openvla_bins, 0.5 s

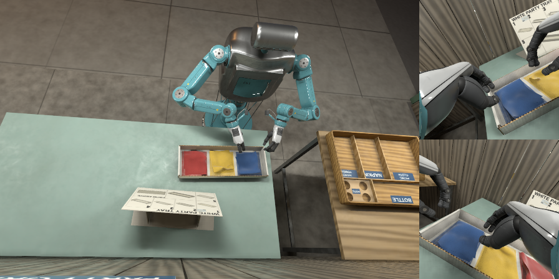R 177 40 1269, 28 58 77, 9 78 -62, 20, tips 15 29 124, 21 64 125, 4 64 125. L 313 38 1289, -44 59 68, -9 -78 62, 20, tips 15 -29 124, 21 -64 125, 4 -64 125. Base. Camera 2076, 13 -42 -90

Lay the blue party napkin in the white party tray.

124 116 113 139 130 133 54 128 128 128 128 128 128 128 128 128 135 119 115 139 130 134 54 128 128 128 128 128 128 128 128 128 128 128 128
